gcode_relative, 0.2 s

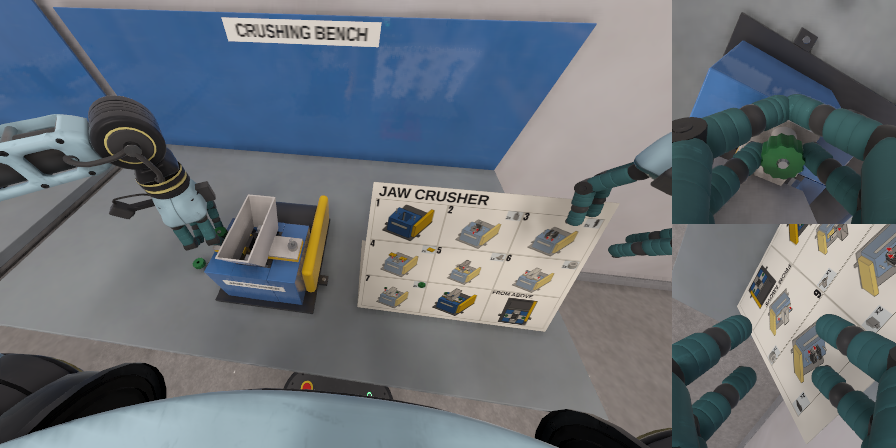R 331 -332 314, 0 -1 -100, 87 49 0, 36, tips 19 -26 131, 19 26 131, -19 26 131, -19 -26 131. L 357 281 179, 0 0 -100, 89 45 0, 0, tips 19 7 126, 19 -3 124, -19 -19 131, -19 18 131. Camera 127 7 549, 60 5 -80, 9 -100 0

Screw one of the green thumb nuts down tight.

T1 G91 G1 X0.0 Y0.0 Z0.0 A0.0 B0.0 C0.0 S36.8
T2 G91 G1 X2.1 Y1.9 Z0.0 A0.1 B-0.4 C-7.2 S0.0
T2 M100 (thumb) 0.0 1.0 0.0
T2 M100 (middle) 0.0 -0.9 1.0
